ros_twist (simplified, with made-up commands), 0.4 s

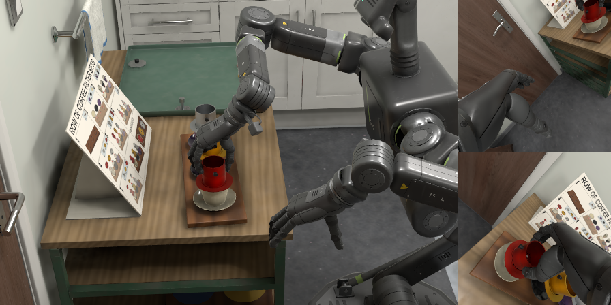R 511 5 137, 2 -9 -100, 100 7 2, 52, tips 15 11 125, 24 78 125, 6 78 125, -10 43 56, -22 42 51. L 353 419 242, 0 0 -100, -94 34 0, 96, tips 15 12 123, 21 -106 124, 4 -106 125, -13 -107 122, -28 -104 102. Base. Camera 564 1388 1099, -6 -83 -56, -100 8 -2

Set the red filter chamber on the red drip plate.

right_twist: {linear: {x: -0.002, y: -0.001, z: -0.016}, angular: {x: 0.00, y: 0.00, z: 0.00}}
right_gripper: {position: 0.037}
right_thumb: {thumb_x: 0.000, thumb_y: 0.000, thumb_z: 0.000}
right_index: {index_x: 0.000, index_y: 0.000, index_z: 0.000}
right_middle: {middle_x: 0.000, middle_y: 0.000, middle_z: 0.000}
right_ring: {ring_x: 0.000, ring_y: 0.000, ring_z: 0.000}
right_little: {little_x: 0.000, little_y: 0.000, little_z: 0.000}
left_twist: {linear: {x: 0.000, y: 0.000, z: 0.000}, angular: {x: 0.00, y: 0.00, z: 0.00}}
left_gripper: {position: 0.096}
left_thumb: {thumb_x: 0.000, thumb_y: 0.000, thumb_z: 0.000}
left_index: {index_x: 0.000, index_y: 0.000, index_z: 0.000}
left_middle: {middle_x: 0.000, middle_y: 0.000, middle_z: 0.000}
left_ring: {ring_x: 0.000, ring_y: 0.000, ring_z: 0.000}
left_little: {little_x: 0.000, little_y: 0.000, little_z: 0.000}
cmd_vel: {linear: {x: 0.000, y: 0.000}, angular: {z: 0.000}}
